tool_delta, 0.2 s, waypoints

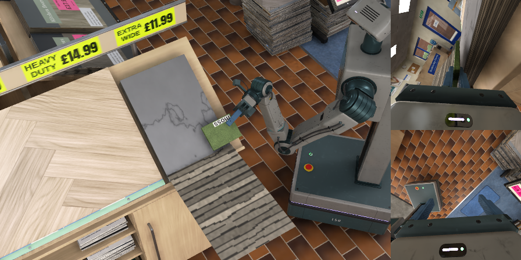R 482 1351 2056, 0 100 0, 27 0 96, 110. L 54 1423 1202, -66 18 -73, -25 86 44, 11. Camera 2372, -4 77 64, 100 5 0

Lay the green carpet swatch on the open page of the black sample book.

R500500500500500500500 L500504501500501500498
